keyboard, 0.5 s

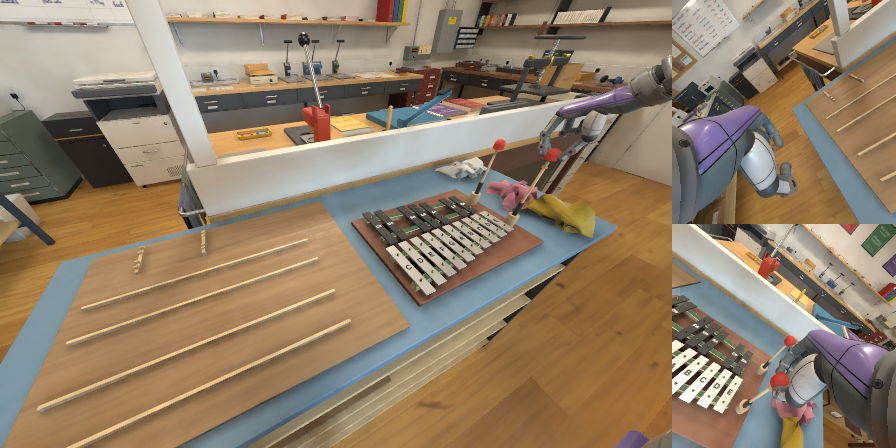R 492 201 487, 0 100 3, -42 -2 91, 15, tips 16 32 124, 24 63 125, 7 60 125, -10 43 55. L -525 164 -4, 0 100 0, 43 0 -90, 16, tips 17 -25 107, 18 -69 108, 6 -44 74, -10 -41 66. Base. Head -26 40. Camera 427, 0 64 77, 100 0 0

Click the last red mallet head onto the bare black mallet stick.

R> d1 f2 w1 x14
